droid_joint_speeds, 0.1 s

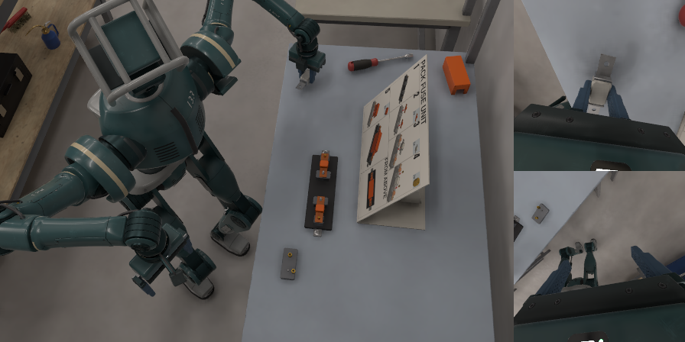R joints -17 129 39 106 -50 94 -144, 373 -297 333, 0 0 -100, 0 -100 0, 110. L joints 75 128 -98 126 -95 68 -86, 159 515 41, 0 0 -100, 100 9 0, 29. Torso joints 404. Base. Camera 829 -428 1392, -37 35 -86, 78 62 -8

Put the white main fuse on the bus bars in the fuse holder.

[0.00, 0.00, 0.00, 0.02, 0.00, -0.01, 0.01, 0.00, 0.27, -0.12, 0.55, 0.24, 0.24, 0.69, 0.57, 1.00, 0.005, 0.000, 0.000, 0.00]
